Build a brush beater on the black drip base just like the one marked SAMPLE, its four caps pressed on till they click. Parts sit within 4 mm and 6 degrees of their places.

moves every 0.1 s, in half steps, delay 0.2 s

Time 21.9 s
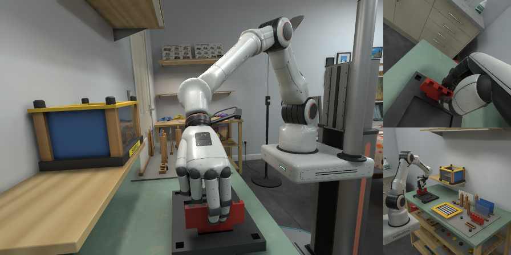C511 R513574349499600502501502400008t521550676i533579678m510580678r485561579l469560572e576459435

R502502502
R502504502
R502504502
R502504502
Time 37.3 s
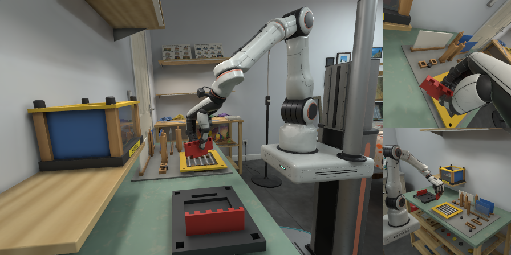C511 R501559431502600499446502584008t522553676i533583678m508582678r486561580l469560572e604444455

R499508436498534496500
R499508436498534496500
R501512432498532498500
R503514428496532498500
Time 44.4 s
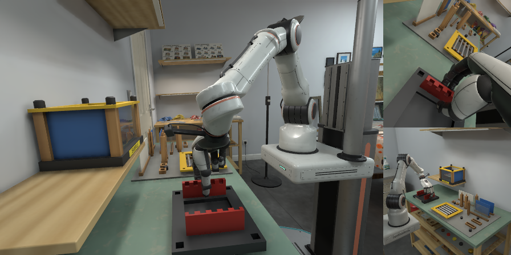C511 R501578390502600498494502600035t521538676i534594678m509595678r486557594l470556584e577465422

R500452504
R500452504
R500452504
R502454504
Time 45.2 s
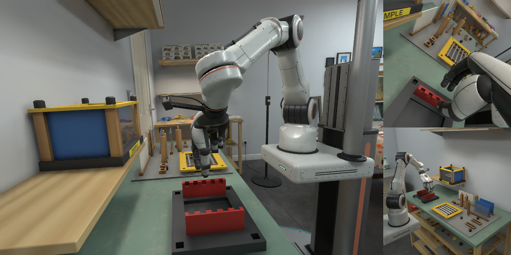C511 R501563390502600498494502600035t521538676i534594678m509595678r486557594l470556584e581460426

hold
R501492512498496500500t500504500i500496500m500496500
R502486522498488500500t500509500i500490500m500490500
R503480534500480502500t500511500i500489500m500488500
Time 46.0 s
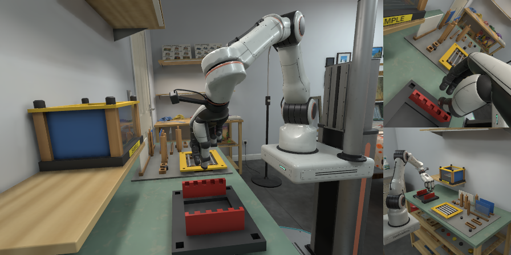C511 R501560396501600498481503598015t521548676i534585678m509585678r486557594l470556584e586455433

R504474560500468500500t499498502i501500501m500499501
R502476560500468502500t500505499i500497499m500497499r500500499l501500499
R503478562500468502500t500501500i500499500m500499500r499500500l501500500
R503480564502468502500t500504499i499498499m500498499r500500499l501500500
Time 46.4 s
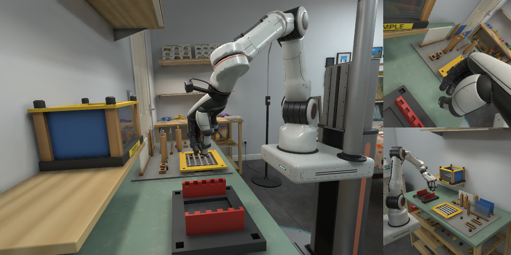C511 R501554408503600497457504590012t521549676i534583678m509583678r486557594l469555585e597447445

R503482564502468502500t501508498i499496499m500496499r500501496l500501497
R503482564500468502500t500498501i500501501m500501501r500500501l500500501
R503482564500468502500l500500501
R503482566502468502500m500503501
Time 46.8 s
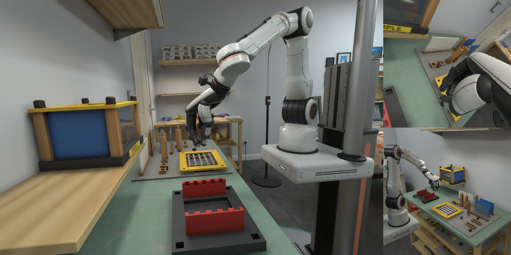C511 R502550422503600498434503575000t522557675i533579677m509579677r486558591l470556583e612443460

R503482566502468500500
R503482566500468500500
R501482566500468502500
R501484564500468502500
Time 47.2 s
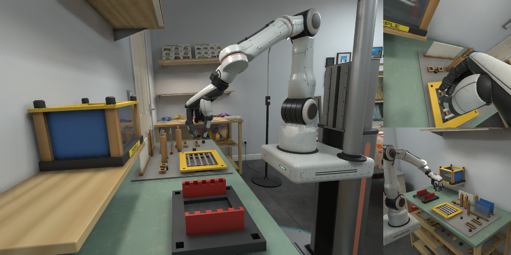C511 R503547435504600499417504555010t521551677i533582678m509582678r486557594l470556584e625442468

R501486564500470502500
R503488564500470502500
R505490562502470500500
R502490560502472502500
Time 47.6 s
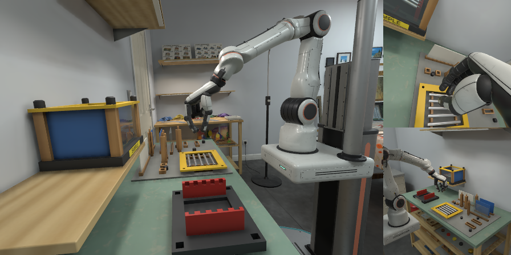C511 R504544448504600499406504534010t521551677i533582678m509582678r486557594l470556584e635444468

R502492556500474502500
R504494554500476500500
R502496550500478500500
R501498544500480500500
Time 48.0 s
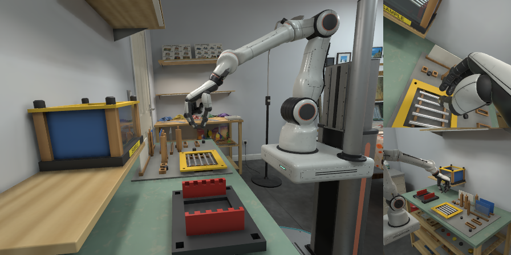C511 R505542458503600500401503515010t521551677i533582678m509582678r486557594l470556584e638444465

R501498534502484500500
R500498524502488502500
hold
R500500504
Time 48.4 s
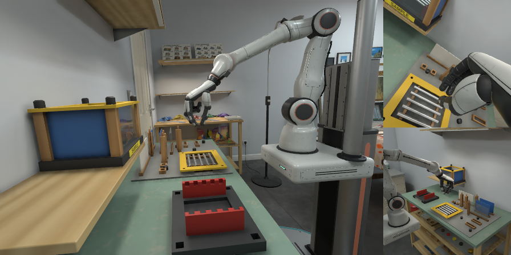C511 R506541468503600501400503499010t521551677i533582678m509582678r486557594l470556584e636444461

hold
hold
hold
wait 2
R500500498
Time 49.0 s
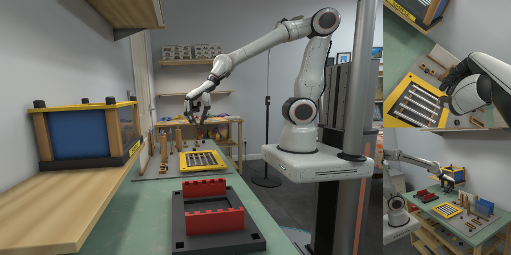C511 R506541469502600501400503498010t521551677i533582678m509582678r486557594l470556584e636444461

hold
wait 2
R502504500
R502514500e500514500
R500526502e500530500
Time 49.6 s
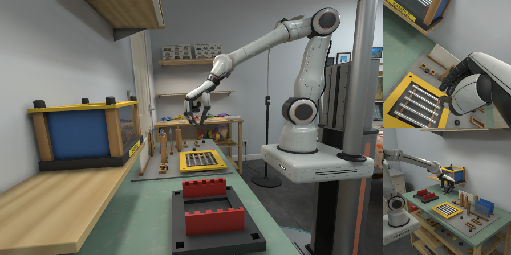C511 R506542469502600501400503498010t521551677i533582678m509582678r486557594l470556584e636444461

R500538502e498540500
R500548500e496540500
R500548500e496540500
R502544500e498540500
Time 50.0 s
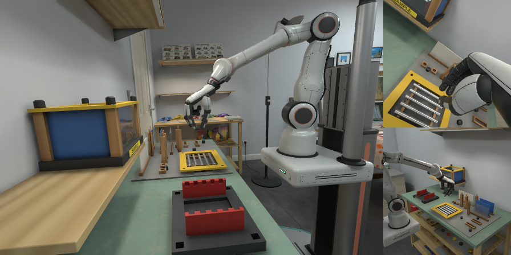C511 R506549469503600501400503498010t521551677i533582678m509582678r486557594l470556584e635451462

R502538502e500540500
R502538502e500540500
R500538500e498540500
R500540500e498540500
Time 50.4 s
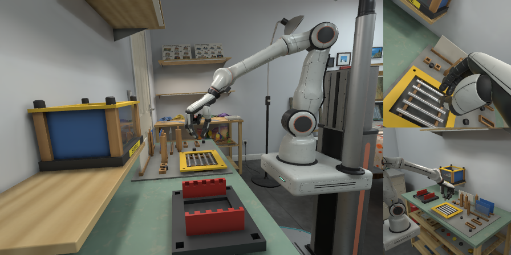C511 R506558469503600501400503498010t521551677i533582678m509582678r486557594l470556584e635460462

R500536500e500540500
R502538500e500540500
R502538500e500540500
R500538500e500540500
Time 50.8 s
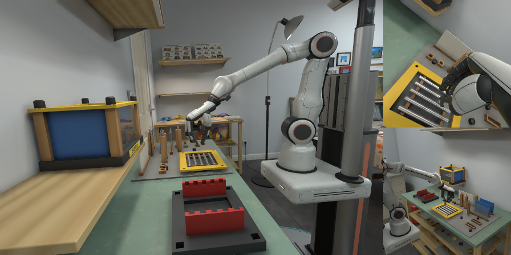C511 R506567469503600501400503498010t521551677i533582678m509582678r486557594l470556584e635469462

R500538502e498540500
R500538502e500540500
R502530500e502542500
R502516500e504532500
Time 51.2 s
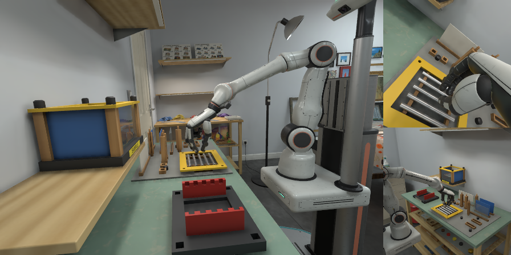C511 R506575469503600501400503498010t521551677i533582678m509582678r486557594l470556584e635475462

hold
hold
hold
R500502500
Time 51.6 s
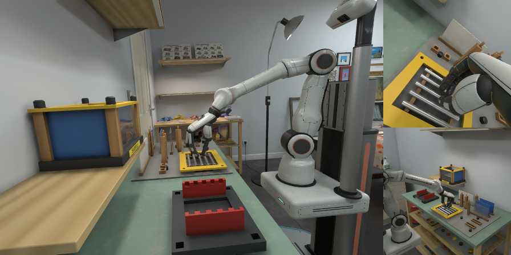C511 R506579469503600501400503498010t521551677i533582678m509582678r486557594l470556584e636481461

hold
Rt500499500i500502500
Rt499488502i500515503m499492493
Rt499467504i497537504m498479471
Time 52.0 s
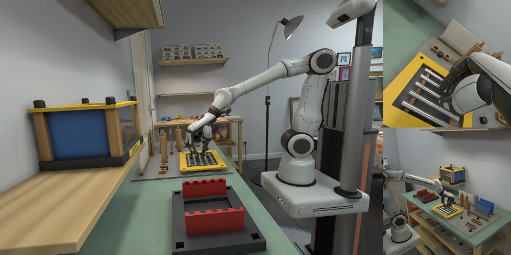C511 R506579469503600501400503498010t521551677i533583678m509582678r486557594l470556584e636481461

Rt500450501i494552500m499478446
Rt501450497i490546495m501492443
Rt501467495i492527494m502501465
Ri495510496m501502488
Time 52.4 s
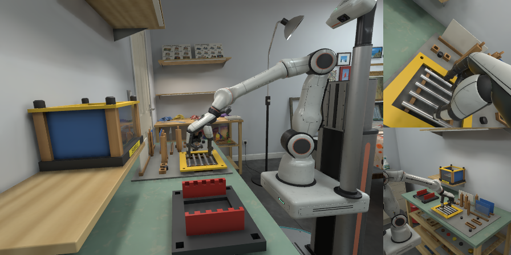C511 R506579469502600501400503498077t521499679i527638680m508558621r486557594l470556584e636481461

Rm500501495
hold
Rt500504501i499498500
Rt500510501i499493500
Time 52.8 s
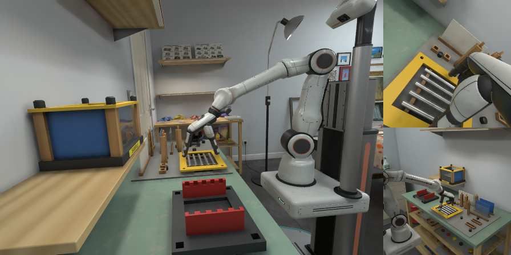C511 R506579469502600501400502498095t521485675i522643678m509561606r486557594l470556584e636481461

Rt500515501i500493499
Rt500512500i500493499
Rt500511500i500492499
Rt500512500i500489500
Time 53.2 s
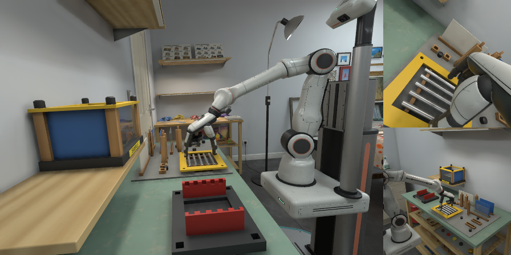C511 R506579469502600501400503498075t522500677i522632678m509562605r486557594l470556584e636481461

Rt500512500i500489500
Rt500511500i500488500
Rt500510500i500488500
Rt500510500i500488500
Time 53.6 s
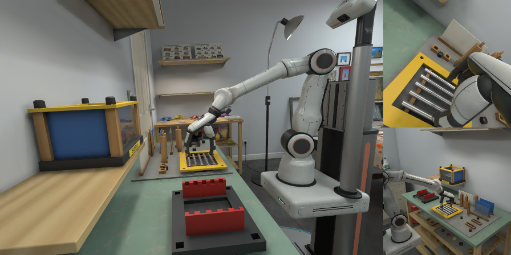C511 R506579469502600501400503498054t521515677i521618678m509562605r486557594l470556584e636481461

Rt500509500i500488500
Rt500509500i500488500
Rt500509500i500488500
Rt500510500i500487500
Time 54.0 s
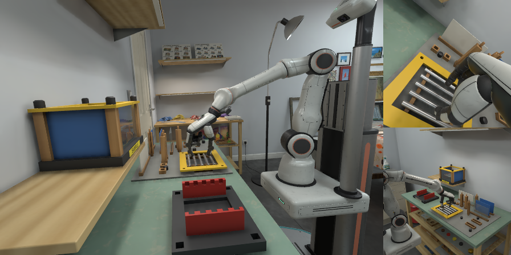C511 R506579469502600501400503498034t521527677i522602678m509561605r486557594l470556584e636481461

Rt500511500i500487500
Rt500511500i501488500
Rt500511500i501493500
Rt500508500i500498500
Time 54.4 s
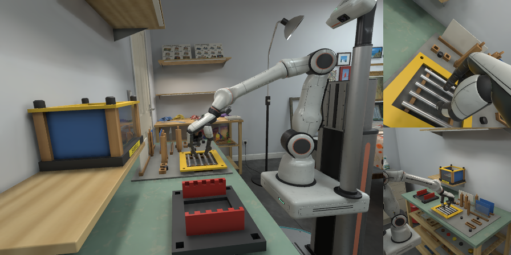C511 R506579469502600501400503498012t522540677i522586679m509562605r486557594l470556584e636481461

Rt500506498i501491497m500500499r500500498l501500499
Rt500502500i500499500m500501500r501500500l501500500
Rt500502499i500498499r501500500
Rt501509498i501493498m500500497r500501498l500500498
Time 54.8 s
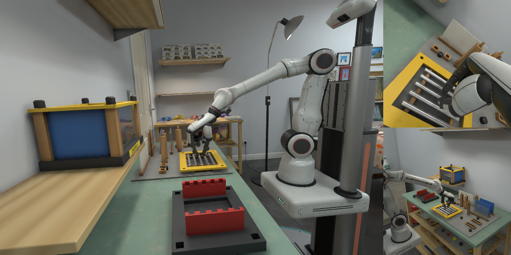C511 R506579469502600501400503498000t522549676i523578677m509562605r486557593l470556584e636481461

Rt500502500i500502500m500499500r499500500l500500501
Rt500501500i499500500r499500500l500500501
Rt499496502i499507502m500500502r500500501
Rt499498501
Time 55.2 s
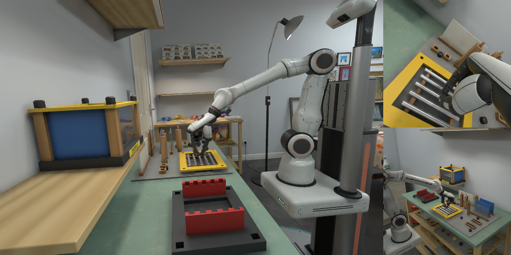C511 R506579469502600501400503498000t522552676i523578677m509561605r486557593l470556584e636481461

hold
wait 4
R500502500
R500504500
R500506500
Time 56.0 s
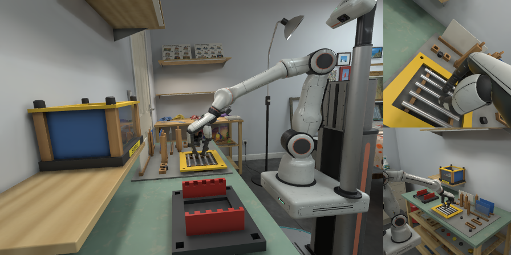C511 R506579469502600501400502498000t521550677i523582678m509562606r486557593l470556585e636481461

R500506500
R502506498
R502506498
hold
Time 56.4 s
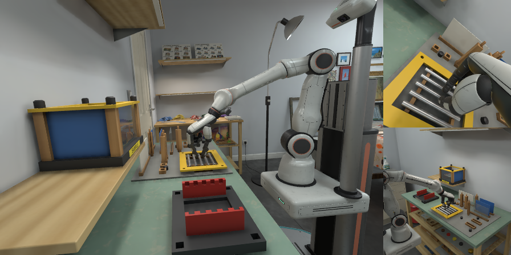C511 R506580469502600501400502498000t521550677i523582678m509562606r486557593l470556585e635481462

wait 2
R500500502
R500502502
R500504502500498500500
R500506500
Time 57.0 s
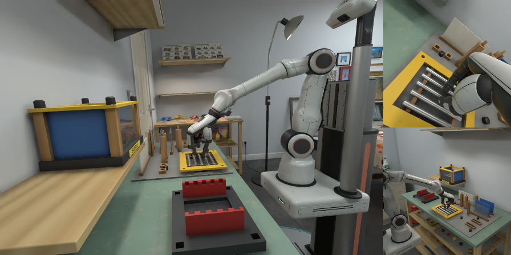C511 R506581468502600501400502498000t521550677i523582678m509562606r486557593l470556585e635481462

R500506500
R500504500
R500502502
R502502500
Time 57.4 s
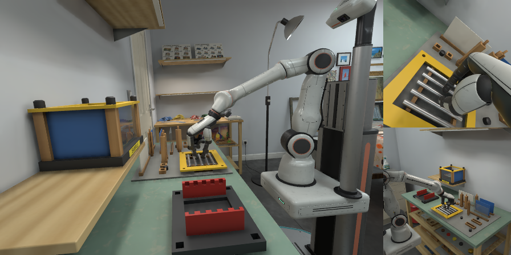C511 R506582468503600501400503497000t521550677i523582678m509562606r486557593l470556585e634481462

R502504500
R500504500
R500504500
R500504500
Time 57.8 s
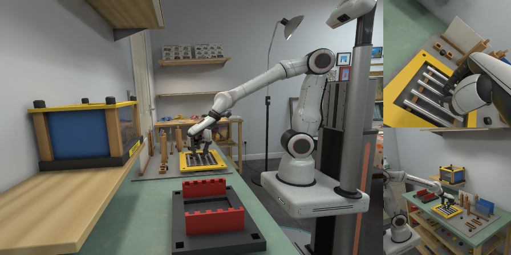C511 R506583468502600501400502497000t521551676i523582678m509562606r486557593l470556585e634481462

R502506500
R502506500
R500498500i499503501
hold
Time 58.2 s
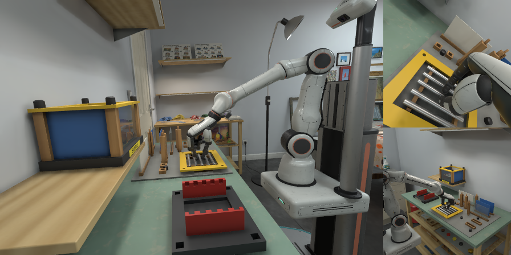C511 R506584468502600501400502497000t521552676i523580678m509562605r486557593l470556585e634481462

Rt500498501i499503501
Ri499503501
hold
Rt500498500i499504500
Rt500501500i500501500
Rt501505499i501496499m500500499r500500499l500500499
Rt501510497i501490497m500500496r500500496l500500497
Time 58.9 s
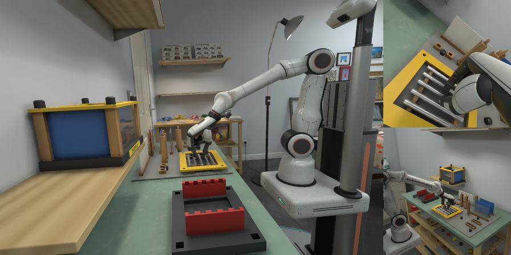C511 R506583468502600501400503497000t521552677i523581678m509562606r486557593l470556585e634481462

Rt501515495i502485495m500499495r500500496l501500496
Rt500508497i501493498m500500495r500500496l501501496
Rt500501500i500501501m500500495r500500496l501501496
Ri500501500m500500496r500501496l500501497
